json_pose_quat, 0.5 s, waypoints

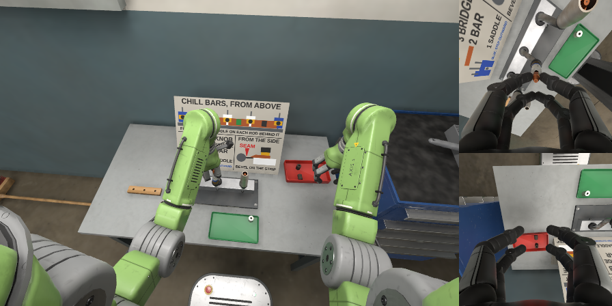R 464 -283 1042, 0 0 -100, -1 100 0, 35, tips 18 -26 146, 18 26 146, -18 26 146, -18 -25 146. L 469 109 993, 0 0 -100, -87 -49 0, 9, tips 19 13 146, 18 -12 147, -18 -6 145, -18 6 145. Base. Head 5 55. Camera 105 6 1647, 57 5 -82, 9 -100 0
{"right": {"position": [0.464, -0.283, 1.042], "rotation": [0.000, -0.004, 1.000, 0.001], "gripper": 0.035, "thumb": [0.018, -0.026, 0.146], "index": [0.018, 0.026, 0.146], "middle": [-0.018, 0.026, 0.146], "ring": [-0.018, -0.025, 0.146]}, "left": {"position": [0.469, 0.109, 0.993], "rotation": [0.002, -0.863, 0.505, -0.001], "gripper": 0.009, "thumb": [0.019, 0.013, 0.146], "index": [0.018, -0.012, 0.147], "middle": [-0.018, -0.006, 0.145], "ring": [-0.018, 0.006, 0.145]}, "base": [0.000, 0.000, 0.000], "head": [0.086, 0.959]}

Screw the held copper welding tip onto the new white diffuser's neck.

{"right": {"gripper": 0.036}, "left": {"position": [0.468, 0.108, 0.990], "gripper": 0.000, "thumb": [0.019, 0.004, 0.142], "index": [0.020, 0.001, 0.142], "middle": [-0.018, 0.006, 0.140], "ring": [-0.018, -0.006, 0.140]}, "head": [0.087, 0.959]}
